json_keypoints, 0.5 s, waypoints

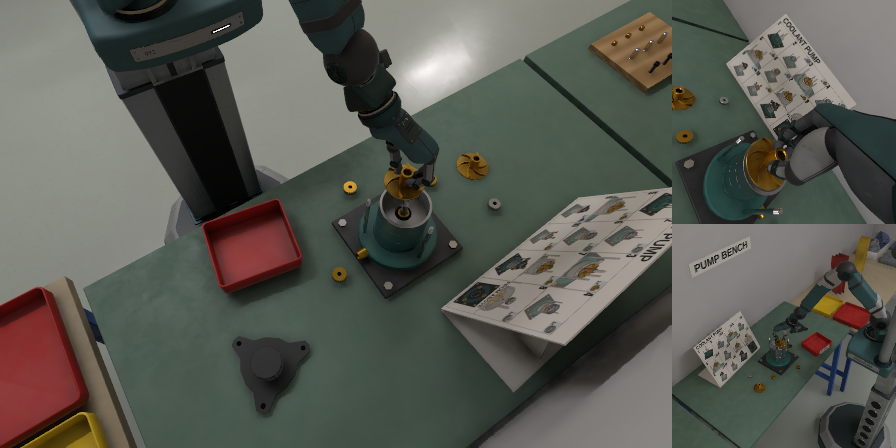R 537 276 210, 0 0 -100, 88 48 0, 13, tips 15 31 124, 22 60 125, 4 59 124. Base. Camera 841 -34 837, -39 22 -89, 48 88 0
{"arm": {"points": [536.3, 275.5, 330.0, 522.0, 267.6, 210.0, 551.3, 283.5, 210.1], "thumb": [15.2, 31.4, 124.0], "index": [22.4, 60.4, 125.4], "middle": [3.6, 58.8, 124.5]}, "base": [0.0, 0.0, 0.000]}

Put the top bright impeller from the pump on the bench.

{"arm": {"points": [432.9, 304.5, 322.6, 425.0, 298.5, 202.6, 440.8, 310.7, 202.6], "thumb": [17.3, 50.1, 117.9], "index": [20.8, 47.9, 120.9], "middle": [4.0, 54.0, 122.4]}}
